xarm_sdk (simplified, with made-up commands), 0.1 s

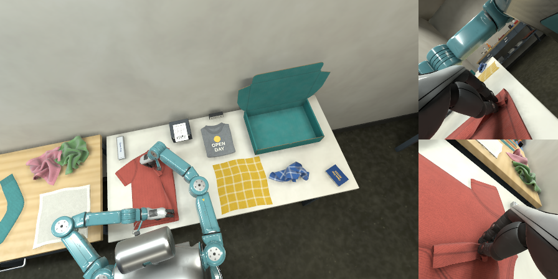R 688 25 22, -3 -8 -100, 25 96 -9, 0, tips 14 36 125, 21 48 125, 3 47 125. L 386 -48 24, -1 -47 -89, 2 88 -47, 0, tips 15 -40 125, 22 -52 126, 5 -51 125. Base. Camera 153 -278 1344, 43 -4 -90, -21 -98 -5
right.set_servo_cartesian([688.2, 25.3, 21.9, -175.0, -0.4, 165.3])
right.set_gripper_position(0)
right.move_thumb(14.4, 36.5, 124.9)
right.move_index(21.2, 48.5, 125.1)
right.move_middle(3.0, 47.0, 124.7)
left.set_servo_cartesian([386.3, -47.5, 24.4, -152.3, 0.0, 178.8])
left.set_gripper_position(0)
left.move_thumb(14.9, -39.9, 124.9)
left.move_index(21.7, -51.8, 126.1)
left.move_middle(5.0, -51.1, 124.9)
base.move(0.0, 0.0, 0.0)

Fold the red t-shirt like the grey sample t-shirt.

right.set_servo_cartesian([687.1, 27.3, 21.9, -175.0, -0.4, 164.8])
right.move_thumb(18.5, 69.8, 109.1)
right.move_index(18.2, 27.5, 114.1)
right.move_middle(5.0, 39.0, 120.3)
left.set_servo_cartesian([386.6, -45.3, 24.4, -152.3, -0.1, 178.8])
left.move_thumb(18.6, -73.5, 108.3)
left.move_index(18.7, -28.8, 115.1)
left.move_middle(5.0, -41.3, 119.4)
